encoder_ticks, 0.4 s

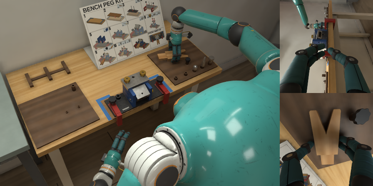R joints 77 47 -60 53 79 -82 -139, 611 -306 25, 0 1 -100, -94 35 1, 66, tips 0 -43 146, 12 41 147, -12 41 147. L joints -10 44 -24 109 -20 32 42, 319 148 13, 61 -80 1, 2 0 -100, 6, tips 0 12 145, 12 -11 147, -12 -11 147. Torso joints 459. Base. Camera -182 425 934, 54 -37 -75, -53 -85 3
2926,2579,1360,2647,2944,1113,468,66,0,-43,146,12,41,147,-12,41,147,1939,2543,1772,3291,1818,2407,2528,6,0,12,145,12,-11,147,-12,-11,147,459,0,0,2048

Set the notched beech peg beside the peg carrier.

2927,2579,1360,2648,2944,1113,468,31,0,-19,141,12,22,144,-12,23,144,1938,2543,1772,3291,1818,2407,2528,7,0,12,145,12,-12,147,-12,-11,147,459,0,0,2048
